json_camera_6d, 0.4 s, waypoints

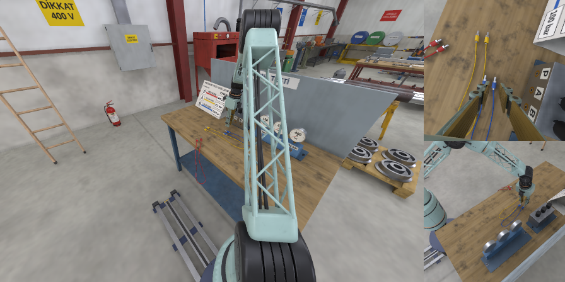R 142 -149 1178, -10 73 68, 60 -50 62, 29. Base. Camera 716, 0 -78 -62
{"arm": {"position": [0.142, -0.149, 1.178], "rotation": [-0.792, -0.469, 0.390, 0.603, -0.502, 0.621], "gripper": 0.029}, "base": [0.000, 0.000, 0.000]}

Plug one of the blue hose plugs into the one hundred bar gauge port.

{"arm": {"position": [0.152, -0.091, 1.223], "rotation": [-0.787, -0.472, 0.397, 0.609, -0.497, 0.618], "gripper": 0.029}, "base": [0.000, 0.000, 0.000]}
